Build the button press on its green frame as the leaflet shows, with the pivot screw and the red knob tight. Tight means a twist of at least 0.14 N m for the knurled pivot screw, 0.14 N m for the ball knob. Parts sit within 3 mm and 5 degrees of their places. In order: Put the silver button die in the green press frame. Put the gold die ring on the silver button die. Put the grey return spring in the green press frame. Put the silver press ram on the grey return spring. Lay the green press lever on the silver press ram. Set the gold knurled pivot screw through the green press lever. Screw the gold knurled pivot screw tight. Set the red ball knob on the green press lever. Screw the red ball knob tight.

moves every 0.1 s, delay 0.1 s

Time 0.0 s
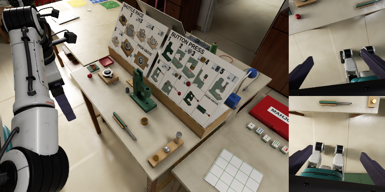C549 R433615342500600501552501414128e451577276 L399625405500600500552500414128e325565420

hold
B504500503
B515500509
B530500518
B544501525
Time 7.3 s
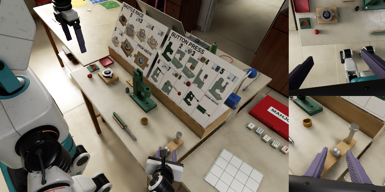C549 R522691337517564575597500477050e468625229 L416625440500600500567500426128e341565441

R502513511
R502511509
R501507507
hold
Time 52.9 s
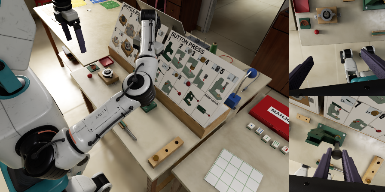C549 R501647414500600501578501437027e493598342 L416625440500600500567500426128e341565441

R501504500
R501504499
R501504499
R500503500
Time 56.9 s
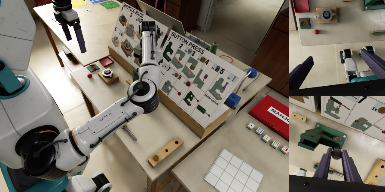C549 R501658414500600501578501437027e496603340 L416625440500600500567500426128e341565441

R500505500
R500505500
R500505500
R500505500
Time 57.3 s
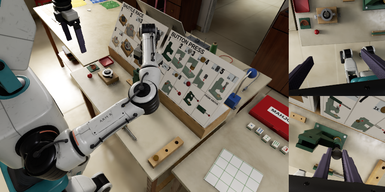C549 R501661414500600501578501437027e497604340 L416625440500600500567500426128e341565441

R500505500
R500505500
R499505500
R499504500
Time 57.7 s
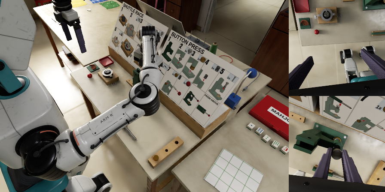C549 R501663414500600501578501437027e497606340 L416625440500600500567500426128e341565441

R500504500
R500504500
R500503500
R500502500
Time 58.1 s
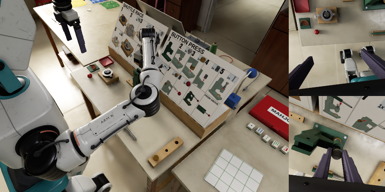C549 R501665414500600501578500437027e497607339 L416625440500600500567500426128e341565441

R500502500
R500502500
R500502500
R500501500
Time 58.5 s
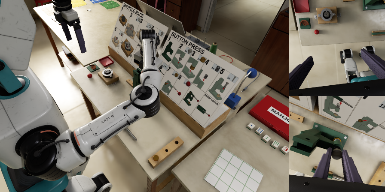C549 R501666414500600501578501437027e498608339 L416625440500600500567500426128e341565441

R500501500
R500502500
hold
R500500500
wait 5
R500500500500500500515
hold
hold
hold
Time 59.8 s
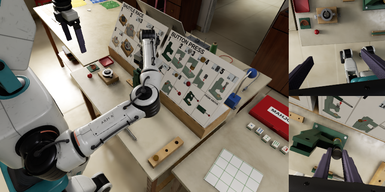C549 R501666414500600501578501437035e498608339 L416625440500600500567500426128e341565441

hold
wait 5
R500494500
R500488500
R500485500
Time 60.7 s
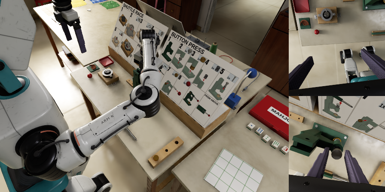C549 R501665414500600501578501437042e498607339 L416625440500600500567500426128e341565441

R499486499500501500500
R496490497500504500500
R493494494500507500500
R489496491500510500500
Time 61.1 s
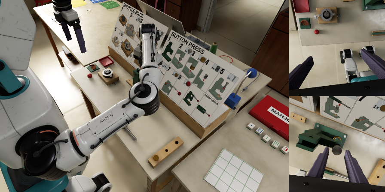C549 R501660413500600501576501435042e497605339 L416625440500600500567500426128e341565441

R485495489499514500500
R483496488499517501500
R483497488500518501500
R484499488500518500500e505495488
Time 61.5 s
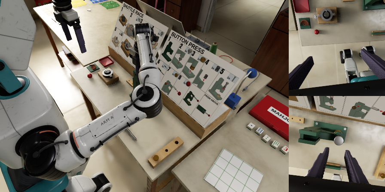C549 R494658408500600501562500421042e499603335 L416625440500600500567500426128e341565441

R486500488500519500500
R487503488500519501500
R488505488500519501500
R488507489500519501500
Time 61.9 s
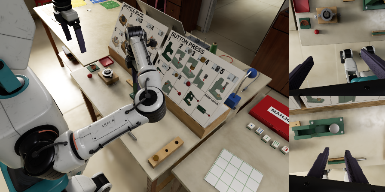C549 R488658403501600501537501407042e501602330 L416625440500600500567500426128e341565441

R489508489499519501500
R489509489499519500500e502499493
R490510490500519500500
R490512490500519500500
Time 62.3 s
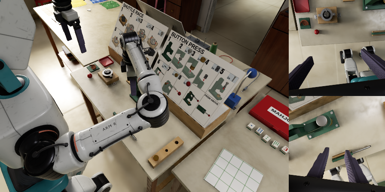C549 R483661398501600501508500400042e503603327 L416625440500600500567500426128e341565441

R491514490500519501500
R491515490500518501500
R491515490500518500500
R491516490500519500500
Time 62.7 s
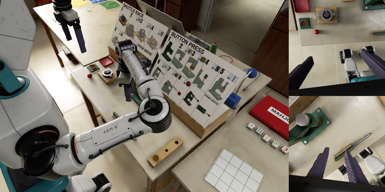C549 R479667394500600501480501402042e504604324 L416625440500600500567500426128e341565441

R490518491500519500500e502502495
R489519490500519500500
R489519490500519500500
R489521490500519501500
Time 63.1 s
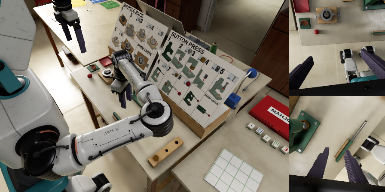C549 R474675390501600501452501412042e505606321 L416625440500600500567500426128e341565441

R489522490500518501500
R491519493500513500500
R493515496500508500500
R494513497500506500500e499500502
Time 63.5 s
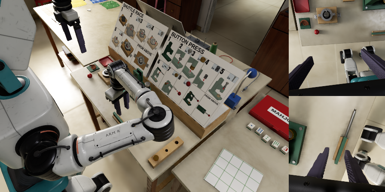C549 R470684386501600501432501427042e506609321 L416625440500600500567500426128e341565441

R492513497500505501500e492470506
R493513496499506501500e479437513
R496514496500508500500e466427519
R499512496501507499500e466445518
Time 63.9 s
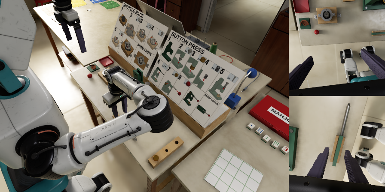C549 R466690384500600500425500434042e502596324 L416625440500600500567501426128e341565441

R501506498501504500500e481474509
hold
R500500500500500500500
hold
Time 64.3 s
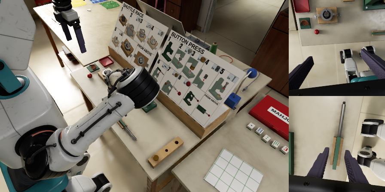C549 R466694383501600501421501439042e493582329 L416625440500600500567501426128e341565441

hold
hold
R500503500
R500507500
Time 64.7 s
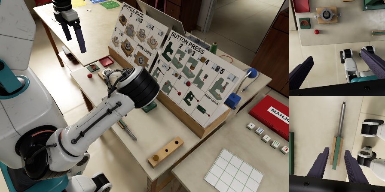C549 R466694383501600500421501439042e493582329 L416625440500600500567500426128e341565441

R500512500e497502507
R500516499e494500510
R500516499e494500511
R500515499500499500500e494500511
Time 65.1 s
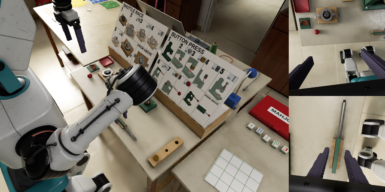C549 R466699383501600500421501439042e492583332 L416625440500600500567500426128e341565441

R500512500
R500509500e496501507
R500505500
hold
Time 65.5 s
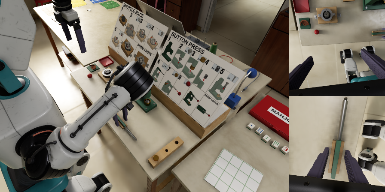C549 R466704383501600500421501438042e490583336 L416625440500600500567500426128e341565441

hold
R500500499500500500460
R500500499500500500460
R500500500500500500460
hold
R500500500500500500467
hold
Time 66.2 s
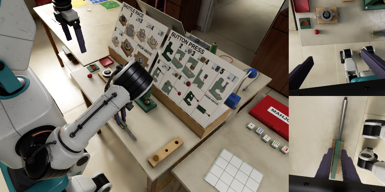C549 R466704383501600500421501438012e489583336 L416625440500600500567500426128e341565441

hold
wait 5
R500495500
R500489500
R500486501
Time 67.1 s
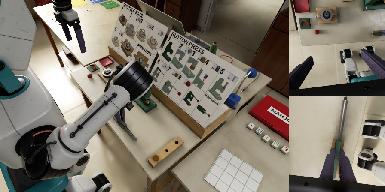C549 R466703383501600500421501438011e489583336 L416625440500600500567500426128e341565441

R500485501
R501484503
R501483506
R502478510
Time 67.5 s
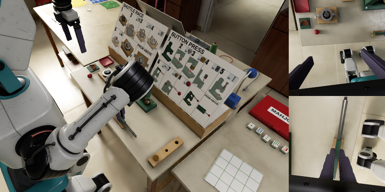C549 R466697384501600500421501438011e489580332 L416625440500600500567500426128e341565441

R503472513
R505467515e497491494
R508465516
R510465516
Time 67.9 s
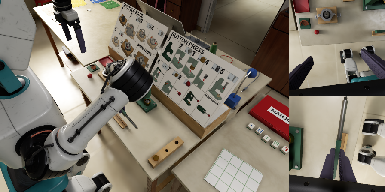C549 R468684390501600500421501438011e489577330 L416625440500600500567500426128e341565441

R512465516
R514463515500500500500e496493497
R515463515
R517464515
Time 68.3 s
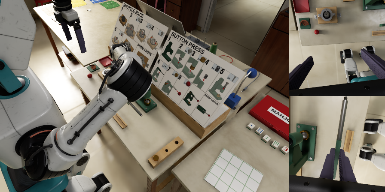C549 R474668396500600500421500438011e488574328 L416625440500600500567500426128e341565441

R519466516
R521471517
R521477518
R524482521e494506517
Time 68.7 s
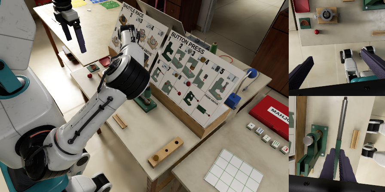C549 R482655404500600500421500438011e487574329 L416625440500600500567500426128e341565441

R527486524
R526491523
R524495520e500519520
R519500515
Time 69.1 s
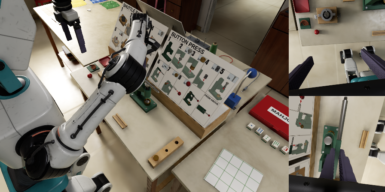C549 R493650413500600500421500438011e485579338 L416625440500600500567500426128e341565441

R513505510
R506504505
hold
R500498500
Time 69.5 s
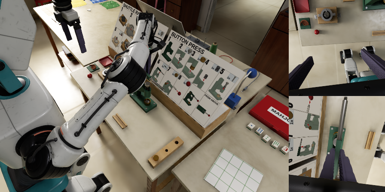C549 R498651417501600500421500438011e485585343 L416625440500600500567500426128e341565441

hold
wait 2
R500500500
R501501501500501500500
hold
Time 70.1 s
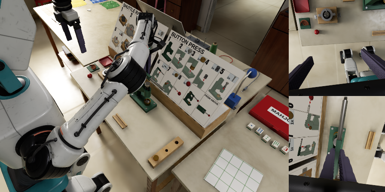C549 R498651417501600500421501438011e485585343 L416625440500600500567500426128e341565441

R500501500
R499501500
R500502500
hold
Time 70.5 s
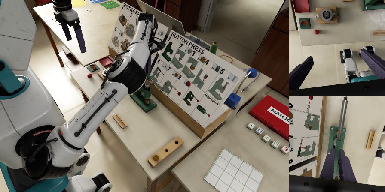C549 R498652418501600500421501439011e485585344 L416625440500600500567500426128e341565441

R500501499
R500501499
R500502500
R500502500
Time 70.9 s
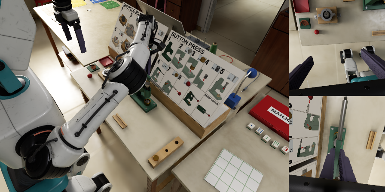C549 R498653417501600500421501439011e485585344 L416625440500600500567500426128e341565441

R500503500
R500505500
R500499500
hold
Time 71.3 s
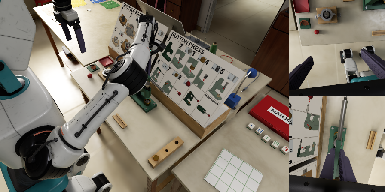C549 R498654417500600501421501439011e486586343 L416625440500600500567500426128e341565441

hold
hold
hold
hold
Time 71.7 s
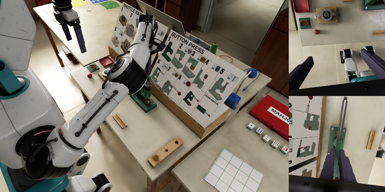C549 R498653418501600500421501439011e485586344 L416625440500600500567500426128e341565441

hold
R499498499
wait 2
R500499500
R500500500
R500501500
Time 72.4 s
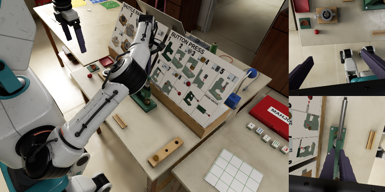C549 R498653417501600500421501439011e485586343 L416625440500600500567500426128e341565441

R500502500
hold
R500501499
R500502499
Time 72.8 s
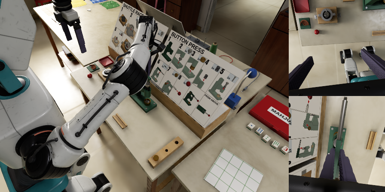C549 R498654417501600500421500439011e486586343 L416625440500600500567500426128e341565441

R500503500
R500503500
R500504500
R500504500
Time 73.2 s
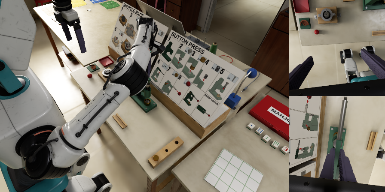C549 R498656417501600500421501439011e486586343 L416625440500600500567500426128e341565441

R499504500
R499503500
R500503499
R500502499
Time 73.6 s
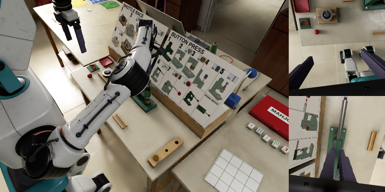C549 R498658417501600500421501439011e487587343 L416625440500600500567500426128e341565441

R500502500
R500502501
R500502500
R500501500
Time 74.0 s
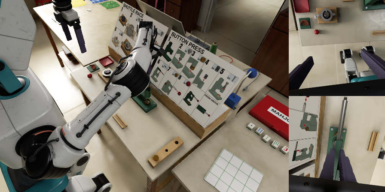C549 R498660417501600500421501439011e487588343 L416625440500600500567500426128e341565441

R500501500
hold
R499501500
hold
hold
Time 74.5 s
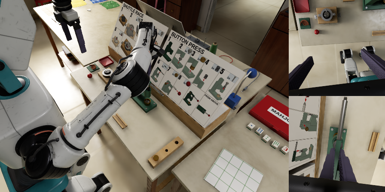C549 R498660417501600500421501439011e487588343 L416625440500600500567500426128e341565441

R500499500
hold
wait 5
R499499500
hold
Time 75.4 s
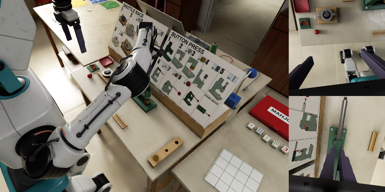C549 R498660417501600500421500439011e487588343 L416625440500600500567500426128e341565441

R499499501
hold
R499499501
hold
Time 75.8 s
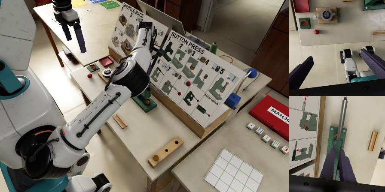C549 R498660418501600500421501439011e487588344 L416625440500600500567500426128e341565441

hold
hold
hold
R500500500500500500528
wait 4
